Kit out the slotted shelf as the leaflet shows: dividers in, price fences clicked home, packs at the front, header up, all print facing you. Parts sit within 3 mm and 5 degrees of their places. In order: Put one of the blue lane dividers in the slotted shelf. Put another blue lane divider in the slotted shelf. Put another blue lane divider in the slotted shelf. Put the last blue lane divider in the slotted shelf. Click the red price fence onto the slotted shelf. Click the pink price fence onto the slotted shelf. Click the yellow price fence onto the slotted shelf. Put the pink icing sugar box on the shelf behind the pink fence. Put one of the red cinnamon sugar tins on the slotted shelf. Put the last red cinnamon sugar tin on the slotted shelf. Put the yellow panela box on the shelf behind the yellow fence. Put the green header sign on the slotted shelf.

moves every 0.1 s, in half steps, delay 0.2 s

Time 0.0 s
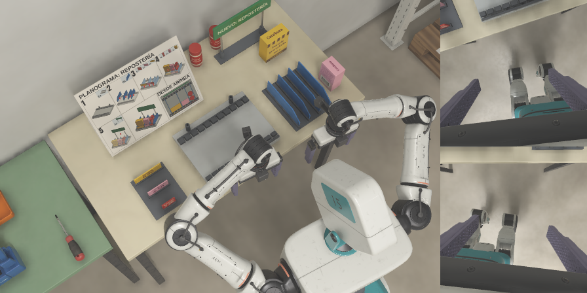C567 R579890414499600500590501544128e642857432 L519886387500600499589500546128e467844338

hold
R500494500 L500494500
R500482500e500482500 L500482500e500482500
R500466500e500464500 L500466500e500464500
R500454500e500454500 L500452500e500454500
R500446500e498452498 L500446500e502454500
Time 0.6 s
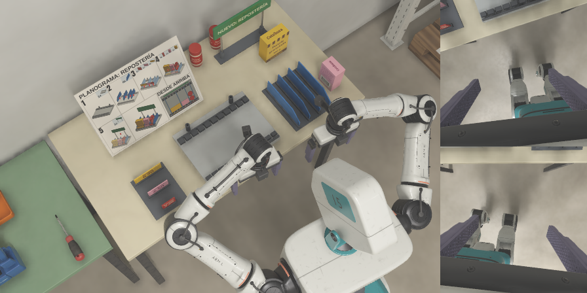C567 R579887414499600500590501544128e642856432 L519883387500600499589500545128e467843338

R500450500e498456498 L500452500e502456500
R500460500e500460500 L500460500e500460500
R500464500e500462500 L500462500e500460500
R500470500e502464502 L500470500e498464500
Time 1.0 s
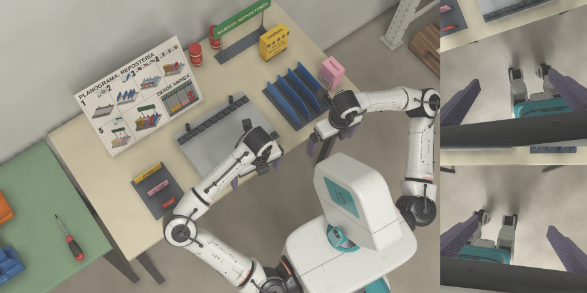C567 R579876414499600500590501544128e642846432 L519872387500600499589500546128e468833338

R500484500e502476502 L500484500e496476500
R500496500
hold
L500500500
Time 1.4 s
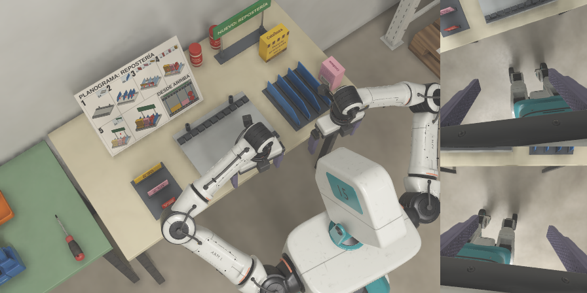C567 R579871414499600500590501544128e642838432 L519867387500600499589500545128e467825338

hold
hold
L500500502
L501500506502502500500
L503504512506506497500
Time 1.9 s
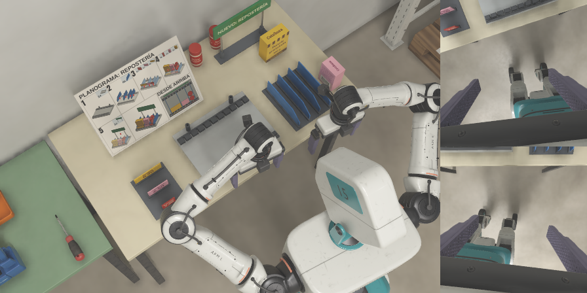C567 R579871414499600500590501544128e642838432 L519867387500600499589500546128e467825338

L504506518510510497500e493502493
L504506526514514497500e493502489
L505506532518518496500e491504489
L505506540522522496500e489508489
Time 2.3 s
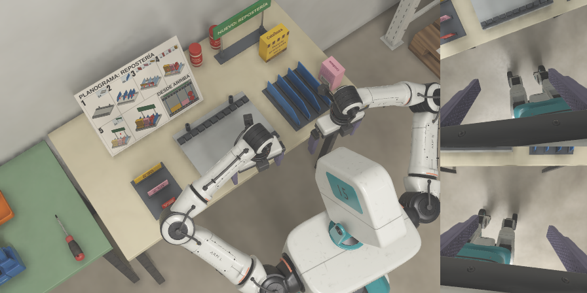C567 R579871414499600500590501544128e642838432 L519868390502600504591496540128e467826338

L506506546526528498500e487510487
L507504552532532499500e486510483
L507498558536534501500e484512481
L508492564540538502500e484514481
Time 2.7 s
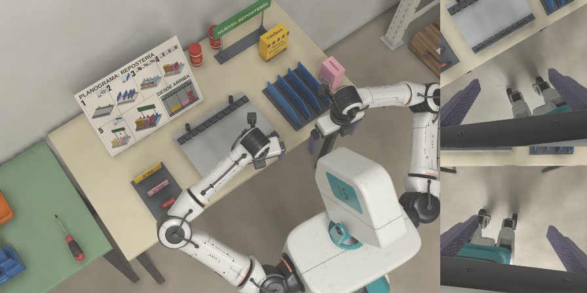C567 R579871414499600500590501544128e642838432 L521869397506598518596490525128e465827336

L510486567545542506500e484512477
L510476569551546512500e482516475
L510464569558548517500e482518474
L508452570562546521500e479522472
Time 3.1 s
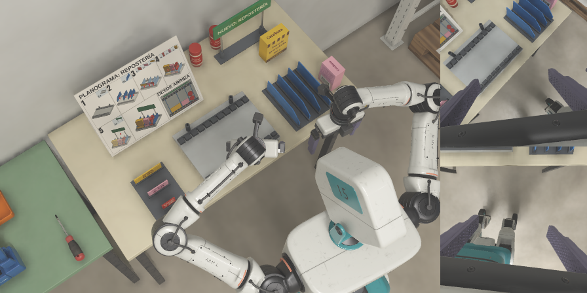C567 R579871414499600500590501544128e642838432 L523867413514587547599491488128e461830332

L508440566567546526500e479524470
L507426560571544532500e479526470
L506412550575542536500e479532470
L507404536580540541500e481532468
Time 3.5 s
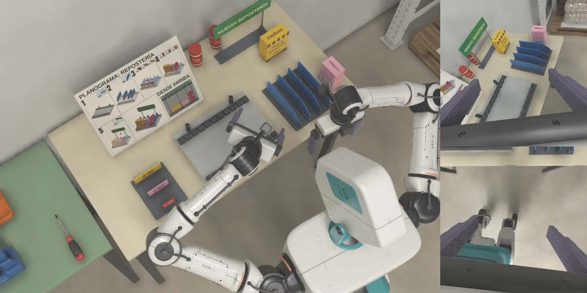C567 R579871414499600500590501544128e642838432 L525856427522561576587523456128e457834326

L508402517580534543500e481534466
L510404499578530545500e483534467
L515412483578528547500e485534467
L521426464575528550500
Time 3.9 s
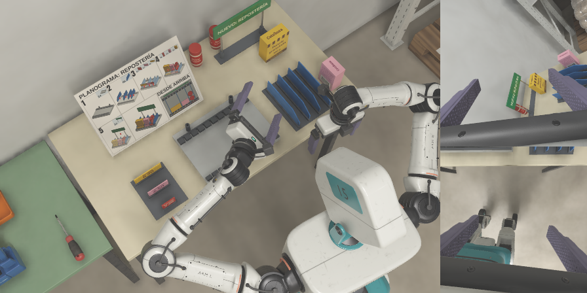C567 R579871414499600500590501544128e642838432 L527836433534519592559572463128e453841319

L530442447573526554500
L537460437571526556500
L544486426565528559500
L549510419561528559500e495522470
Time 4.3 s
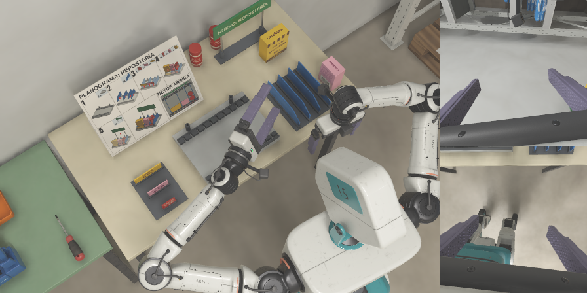C567 R579871414499600500590501544128e642838432 L532821424552486584520598505128e450848312

L551534415556530561500e496524474
L547560418550532564500e496522476
L537586422542532565500e498518480
L526606425534532565500e501516484
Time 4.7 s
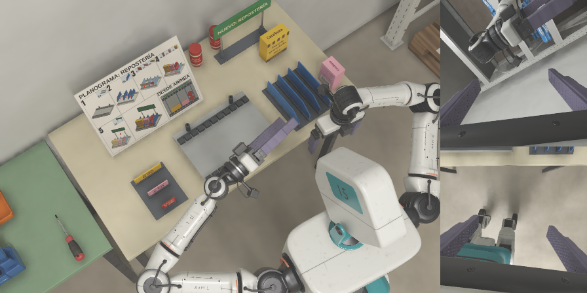C567 R579871414499600500590501544128e642838432 L542826406576483562481586547128e449853305

L508622433526532568500e498512482
L489636443520530569500e501510490
L468642451512528567500e499510488
L448644456506524568500e499510488
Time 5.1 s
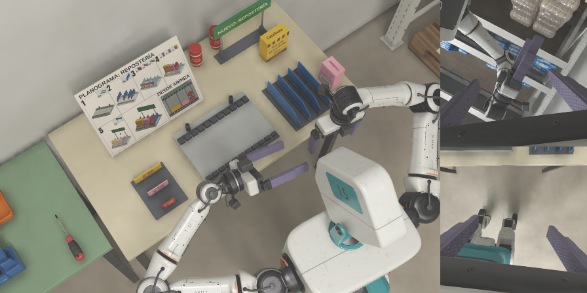C567 R579871414499600500590501544128e642838432 L546850391590512541459555573128e449857301

L430638462502520568500e501502492
L415630465496516565500e501502494
L401618469491512563500e499506494
L391606469489508561500e499508494
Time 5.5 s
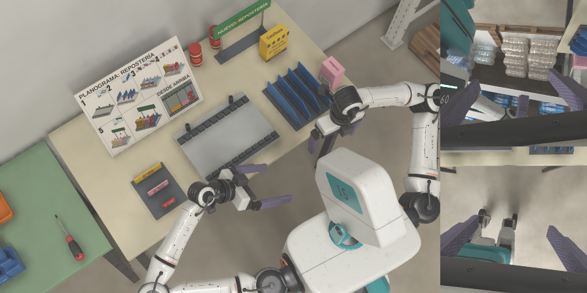C567 R579871414499600500590501544128e642839432 L534880382580554528452529583128e449859297

L387592470487506557500
L387576470487504553500
L391560469486502549500
L397546469486498545500
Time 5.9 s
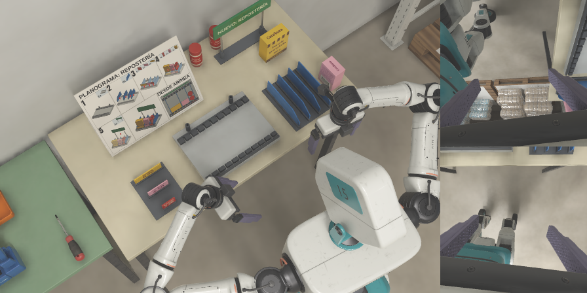C567 R579871414499600500590501544128e642838432 L510902375551584518448514584128e449860295

L403534470485496539500
L413524471487496535500
L425518474489498531500
L438512477488498525500
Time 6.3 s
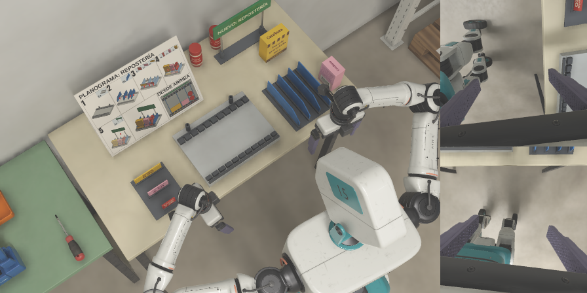C567 R579871414499600500590501544128e642838432 L488912368522597509444505582128e449861293

L450506480490496521500
L463504485493496517500
L475502490497498510500
L487500493
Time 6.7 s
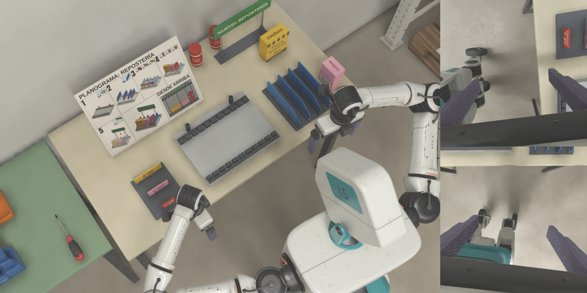C567 R579871414499600500590501544128e642838432 L475914363504600502441501581128e450861292

L496500498498500502500
hold
hold
hold
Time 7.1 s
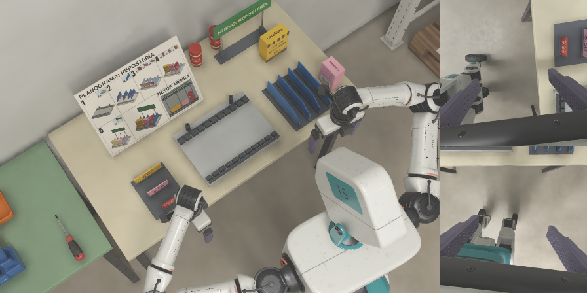C567 R579871414499600500590501544128e642838432 L472914362501600500441500581128e450861292

R508506505e516496497
R521516514e537490491
R538530527500502500500e565492484
R554542539500504500500e582498479
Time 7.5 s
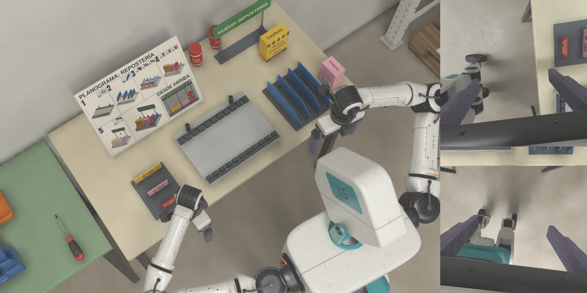C567 R580872415499600500590501544128e643838432 L472914362501600500441500581128e450861292

R564548549500504500500e590506474
R571552554500504500500e586522474
R571554556500504500500e574540479
R569556556500504500500e567546480
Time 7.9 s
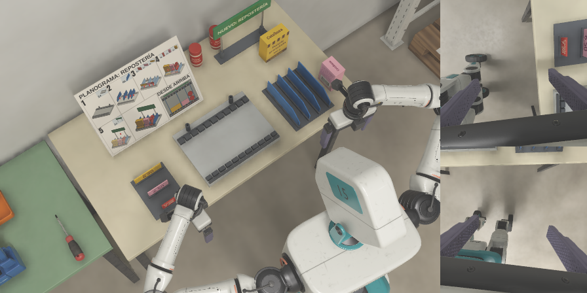C567 R592882424499600500591501542128e660838427 L472914362501600500441500581128e450861292

R569554554502504500500e560544477 Le502506500
R571554554502504498500e560538471
R573554554500504498500
R573552554500506500500
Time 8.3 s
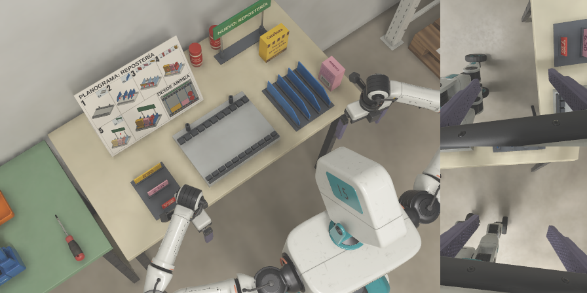C567 R608894436499600500592501539128e676847422 L472914362501600500441500581128e450861292

R571554552502506500500
R569554554
R567556556502504498500
R567556556
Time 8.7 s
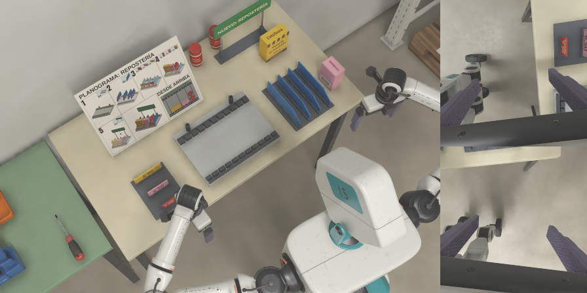C567 R623906447499600499593501536128e687855415 L472914362501600500441500581128e449861292

R567552556502504500500
R569550554502506500500
R566548548
R562544543502504500460
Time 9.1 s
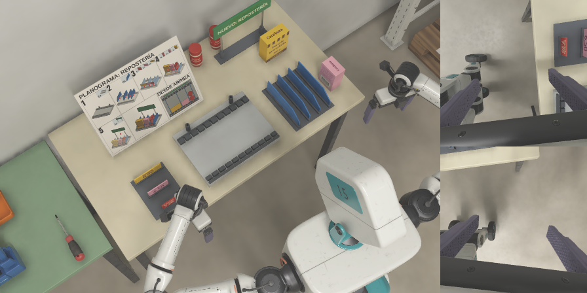C567 R638917459499600499594501533128e692860411 L472914362501600500441500581128e449861292

R545532532502504500460
R526520520502502500460
R509508509
R502502504500500498460
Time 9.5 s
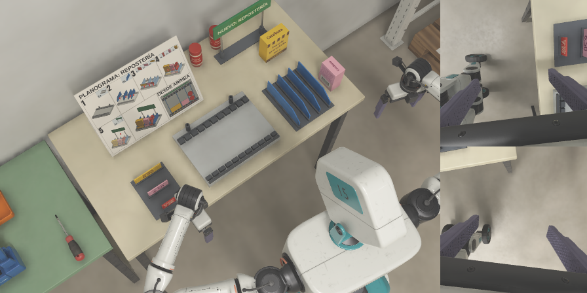C567 R650926468499600500595501531118e694862408 L472914362501600500441500581128e449861292

R500500500500500498460
R500500500500500500462
hold
hold
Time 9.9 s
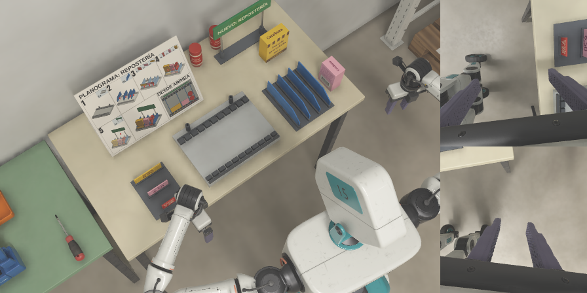C567 R650927468500600500595500531038e694862408 L472914362501600500441500581128e449861292

hold
B503500504
B512500517
R496500500 L498500500 B524501535
L496502500 B534502551
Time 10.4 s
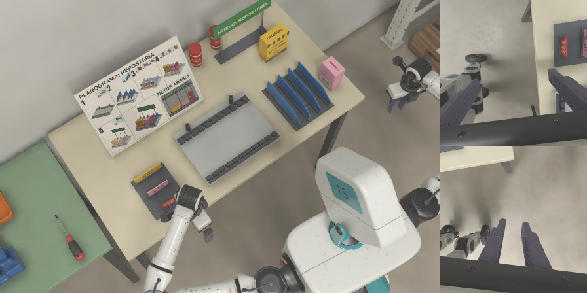C567 R650927469499600500595501531030e693862409 L472914362501600500441500581128e449861292

R494500505 B541502560
L498502498500498500500 B542502562
R500500500 B539502558
B532502548
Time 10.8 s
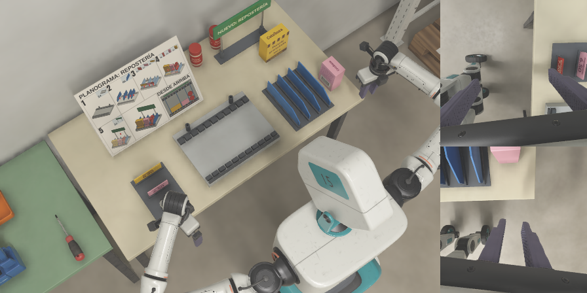C567 R621926488499600500590501544030e673862435 L461914357500600500430500572128e448861285

B522501533
L502498500 B510500515
R508500499 L504498502500502500500
hold
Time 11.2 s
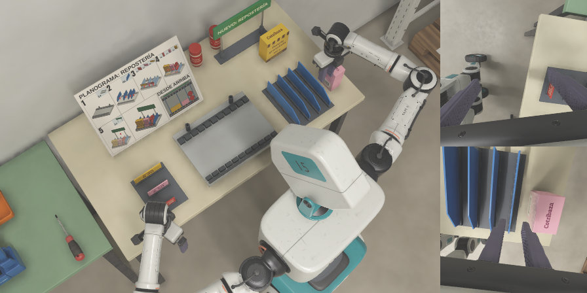C567 R589927504500600499582500557030e648862459 L449914351501600500420500560128e448862277

hold
hold
R498500500
hold
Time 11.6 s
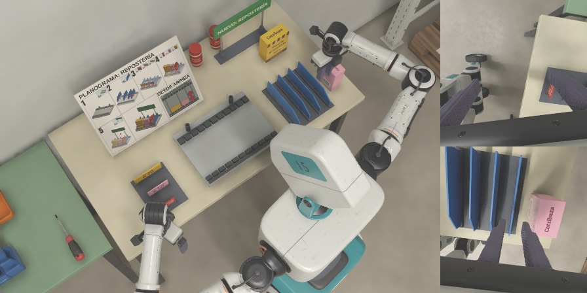C567 R589927504499600500582501557030e648862459 L449914350501600501420500560128e447862277

hold
R500514500
R498532500
R498560500
R496578500
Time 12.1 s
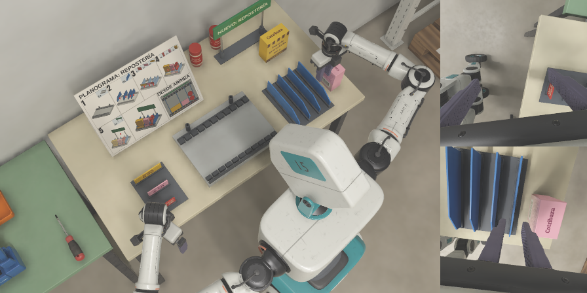C567 R588928504499600500582501557030e648862459 L449914351501600500420500560128e447862277

R498578500
R498566502
R498548502
R500532502
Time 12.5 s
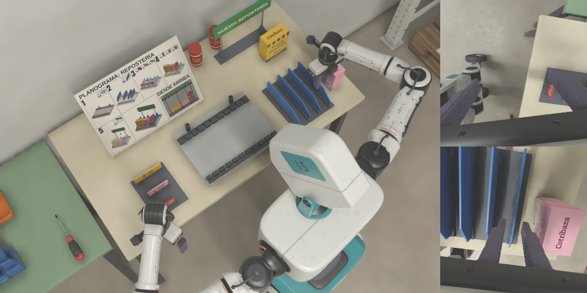C567 R588942504500600499582501557030e646865460 L449914351501600500420500560128e447862277

R502516500
hold
R500500500
R500500500500500500470
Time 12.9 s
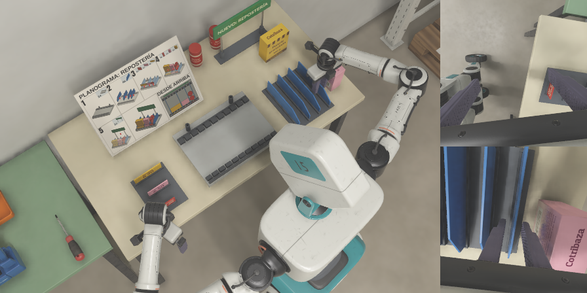C567 R588950505499600500582501557030e645866461 L449914351501600500420500560128e447862277

hold
R500500500
hold
hold
hold
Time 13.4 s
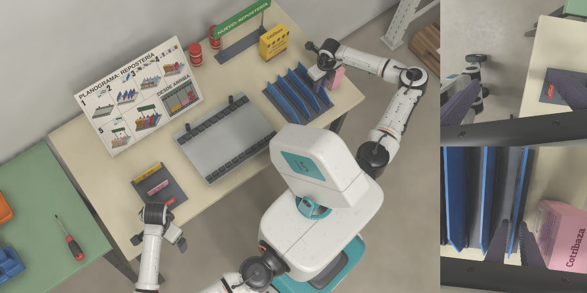C567 R588950505499600500582501557009e645866461 L449914351501600500420500560128e447862277

R500498500
R500488500
R498472500
R496450498
R492432497
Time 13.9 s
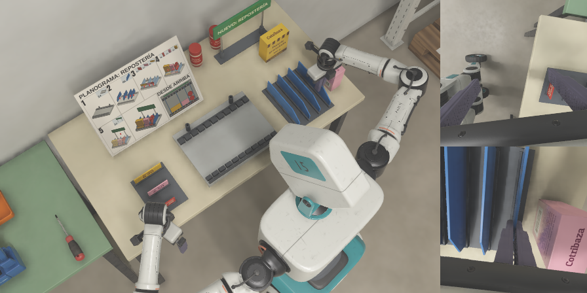C567 R588949505499600500582501557003e645866461 L449914351501600500420500560128e447862277

R477422488
R460420477
R439438465
R424466452e464484519
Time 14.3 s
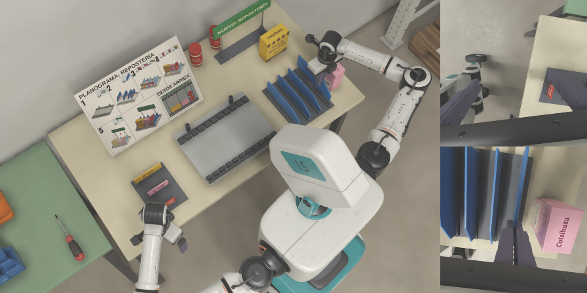C567 R585936503499600500582501557003e646864460 L449914351501600500420500560128e447862277

R417492447
R417506447
R415516445
R411518444
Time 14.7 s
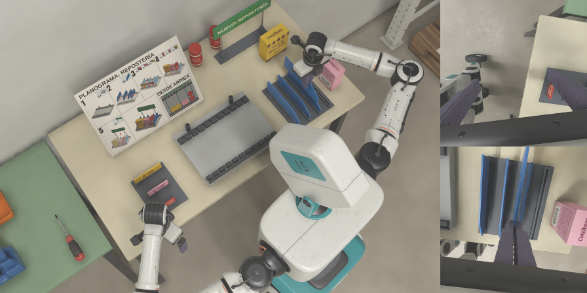C567 R570927494500600500582500557003e638861465 L449914351501600500420500560128e447861277

R413518443
R415518443e427502518
R417520443e429502514
R421526443e427504510
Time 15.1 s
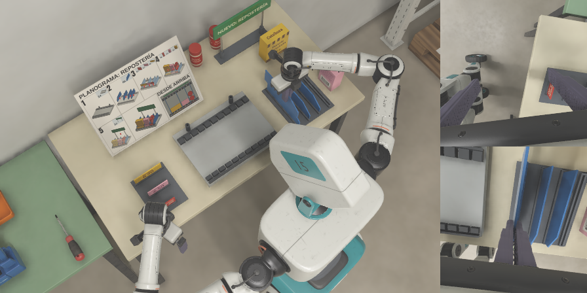C567 R551931482500600500582500557003e624862470 L449914351500600500420500560128e447861277

R434526454
R451524468
R475524484
R490520495
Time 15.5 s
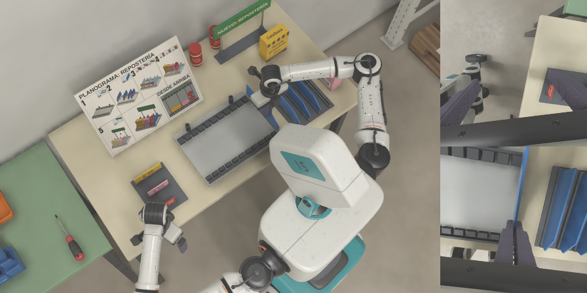C567 R535936470500600500582500557003e608863472 L449914351501600500420500560128e447862277

R498510500
R500502500
hold
hold
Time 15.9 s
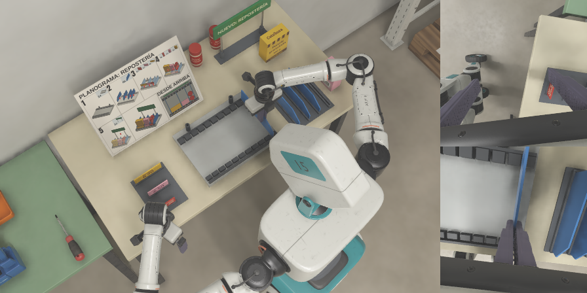C567 R531940468500600500582501557003e604865472 L449914351501600500420500560128e447861277

R500504500
R500508498
R500514498
R502516498
R502516500
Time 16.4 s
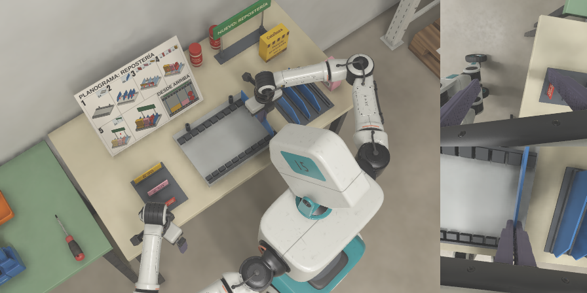C567 R531941468500600500582501557003e604865472 L449914351501600500420500560128e447861277

R502516500
R500510500
hold
hold
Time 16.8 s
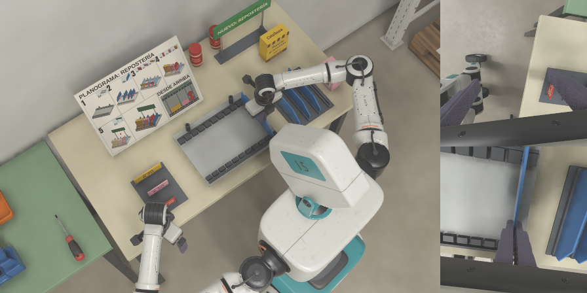C567 R531944468499600500582501557003e604866472 L449914351501600500420500560128e447861277

R500504500500500500521
hold
hold
hold
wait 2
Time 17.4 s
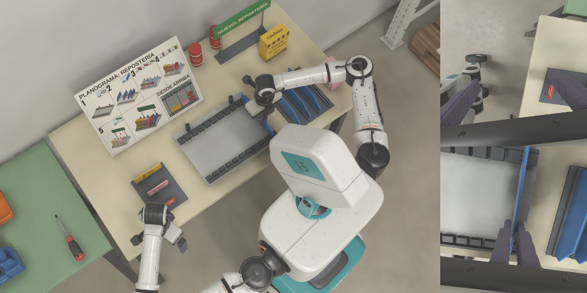C567 R531945468500600500582500557022e604867472 L449914351501600500420500560128e447862277

R500498500
R500488500
R500472500
R502448500
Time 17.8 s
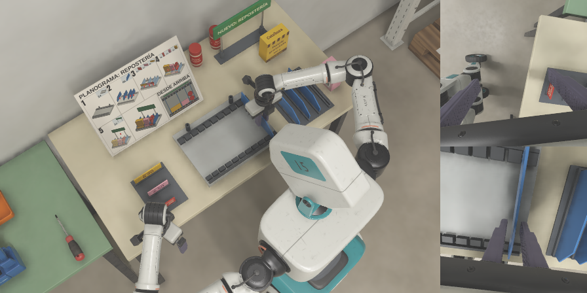C567 R531945468499600500582501557024e604867472 L449914351501600500420500560128e447861277

R504426500500500500506
R515416507
R530418517
R551438530
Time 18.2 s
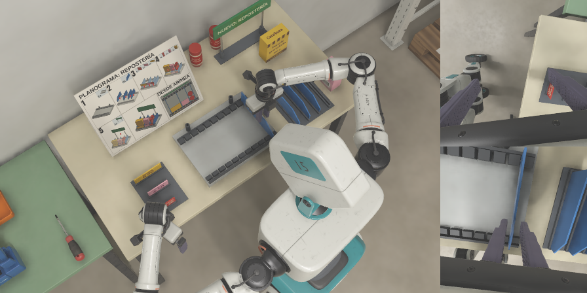C567 R532934467499600500582501557024e605863472 L449914351501600500420500560128e447861277

R568464540e564486492
R579492549e573494488
R583512553
R585522555
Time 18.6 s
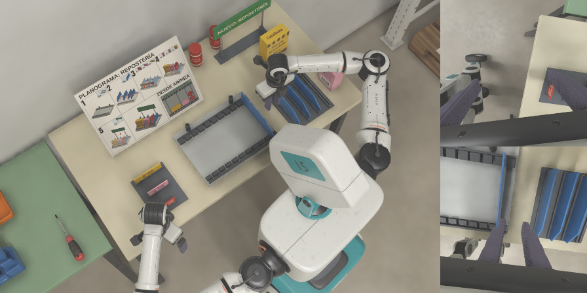C567 R542921473499600500582501557030e616858471 L449914351501600501420500560128e447861277

R583526555
R581536551
R574544548
R566548544
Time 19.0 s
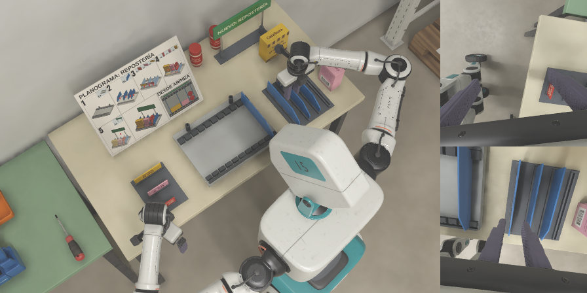C567 R560924485499600500582501557030e632860467 L449914351501600501420500560128e447862277

R557546537
R540536527
R521524516
R509512509
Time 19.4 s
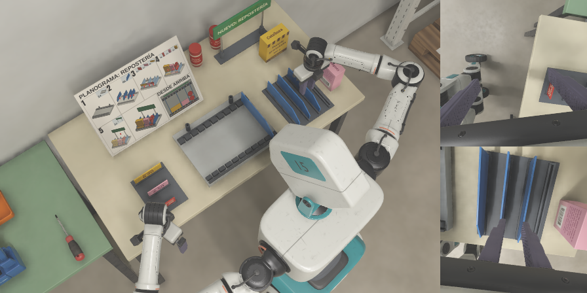C567 R575934495499600499582501557030e641863463 L449914351501600501420500560128e447862277

hold
hold
hold
R498514500
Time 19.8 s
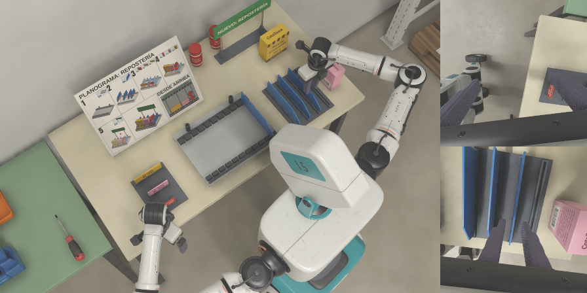C567 R578938497499600500582501557030e643864462 L449914351501600500420500560128e447862277

R498530500
R500544500
R498548500
R498542500
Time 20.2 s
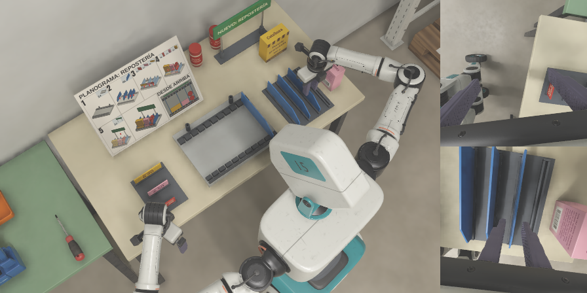C567 R577942497499600500582501557030e642865463 L449914351501600500420500560128e447862277

R500532500
R500516500
hold
R500500500
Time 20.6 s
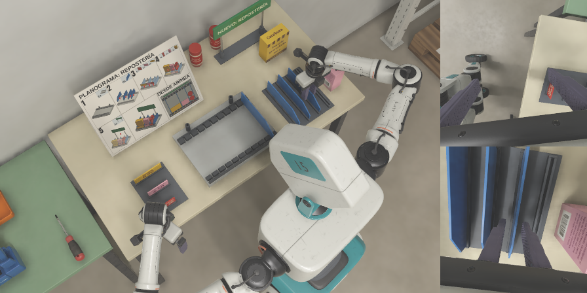C567 R577950497500600500582501557030e641867463 L449914351501600500420500560128e447862277

R500500500500500500470
hold
hold
hold
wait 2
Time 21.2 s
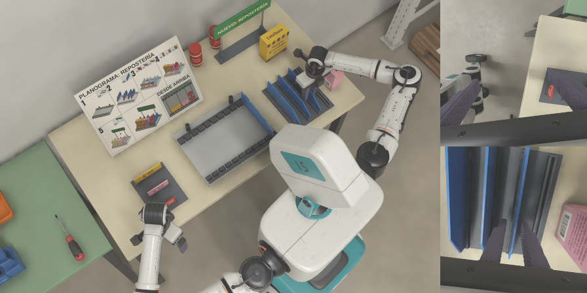C567 R577950497499600500582501557016e641867463 L449914351501600500420500560128e447862277

R500498498
R500486500
R498468500
R492446497e502482502
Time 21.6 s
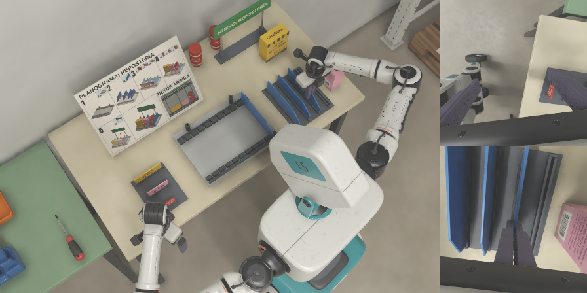C567 R577950497500600500582500557003e641867463 L449914351501600500420500560128e447862277

R481426492
R464420477
R444426461
R432436454
